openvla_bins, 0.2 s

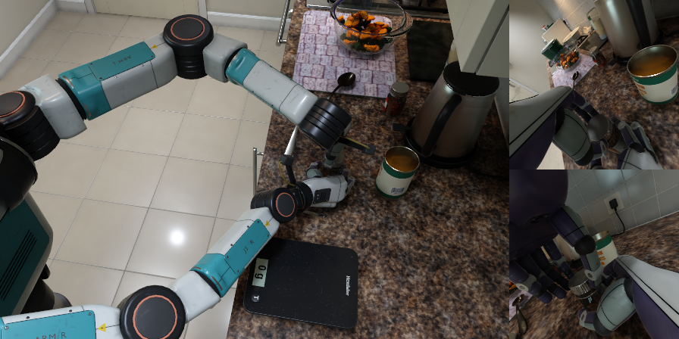R 180 -4 996, 20 -43 88, 98 17 -14, 40, tips 17 18 122, 21 73 123, 4 73 123, -12 74 120, -28 75 108. L 177 -32 960, 1 63 77, -36 72 -59, 37, tips 14 -20 122, 21 -73 123, 4 -70 123, -12 -67 120, -28 -69 108. Camera 824, 0 -62 -78

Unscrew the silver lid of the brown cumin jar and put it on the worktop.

128 128 128 128 128 128 69 128 128 128 128 128 128 128 128 128 128 128 128 128 128 128 127 128 128 128 88 79 59 128 128 128 128 128 128 128 128 128 128 128 128 128 128 128
